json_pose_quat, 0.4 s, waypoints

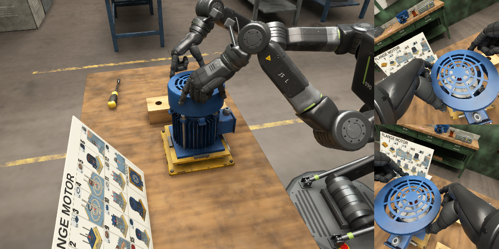R 734 -61 249, -9 42 -90, 98 19 -1, 70, tips 11 -12 122, 15 102 125, 6 43 74, -10 40 66, -21 39 60. L 708 75 259, 5 -24 -97, -98 -19 0, 76, tips 6 16 121, 12 -108 122, 6 -44 73, -9 -41 65, -21 -39 59. Base. Camera 804 723 702, -6 -77 -64, -100 10 -1
{"right": {"position": [0.734, -0.061, 0.249], "rotation": [0.173, -0.623, -0.750, -0.138], "gripper": 0.070, "thumb": [0.011, -0.012, 0.122], "index": [0.015, 0.102, 0.125], "middle": [0.006, 0.043, 0.074], "ring": [-0.010, 0.040, 0.066], "little": [-0.021, 0.039, 0.060]}, "left": {"position": [0.708, 0.075, 0.259], "rotation": [0.077, 0.765, -0.632, 0.094], "gripper": 0.076, "thumb": [0.006, 0.016, 0.121], "index": [0.012, -0.108, 0.122], "middle": [0.006, -0.044, 0.073], "ring": [-0.009, -0.041, 0.065], "little": [-0.021, -0.039, 0.059]}, "base": [0.000, 0.000, 0.000]}

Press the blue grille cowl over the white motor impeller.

{"right": {"position": [0.734, -0.051, 0.242], "rotation": [0.168, -0.626, -0.750, -0.133], "gripper": 0.055, "thumb": [0.019, -0.007, 0.123], "index": [0.018, 0.089, 0.128], "ring": [-0.010, 0.041, 0.066]}, "left": {"position": [0.711, 0.072, 0.245], "rotation": [0.087, 0.762, -0.634, 0.100], "gripper": 0.061, "thumb": [0.016, 0.011, 0.123], "index": [0.015, -0.105, 0.124], "middle": [0.006, -0.044, 0.072], "ring": [-0.010, -0.041, 0.064], "little": [-0.021, -0.039, 0.058]}}
